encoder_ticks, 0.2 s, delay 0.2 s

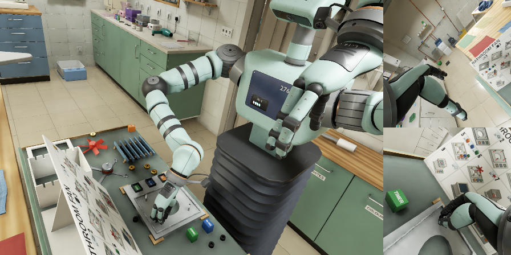R joints 70 31 -87 98 53 -79 110, 471 -11 898, 0 0 -100, 98 17 0, 7, tips 12 29 105, 18 49 106, 3 48 106. L joints 106 75 -62 90 124 -110 76, 511 268 1368, 0 0 -100, -100 0 0, 81, tips 13 10 103, 18 -89 104, 3 -90 105. Torso joints 336. Base. Camera 797 367 1512, -62 -60 -51, -75 65 14
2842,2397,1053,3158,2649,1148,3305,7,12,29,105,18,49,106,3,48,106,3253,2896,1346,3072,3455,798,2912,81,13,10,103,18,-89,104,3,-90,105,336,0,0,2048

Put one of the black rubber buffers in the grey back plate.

2829,2389,1048,3141,2630,1163,3301,0,13,43,100,17,39,103,4,42,103,3253,2896,1346,3072,3455,798,2912,81,13,10,103,18,-89,104,3,-90,105,336,0,0,2048
